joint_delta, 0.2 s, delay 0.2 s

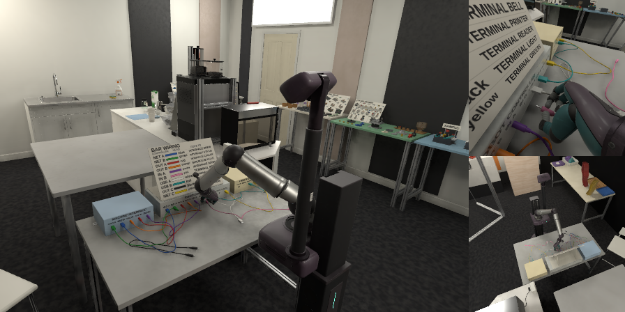R joints -36 61 -26 80 148 -38 -30, 676 80 48, 48 6 -88, 0 -100 -6, 1, tips 18 34 107, 19 55 108, 7 45 62, -10 43 55, -22 42 50. Torso joints 703. Base. Camera -608 924 901, 73 -59 -34, -62 -79 4

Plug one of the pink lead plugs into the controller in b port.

R554521560429505429460499t501510495i502490494m500500500r500500500l500500500 B500500500
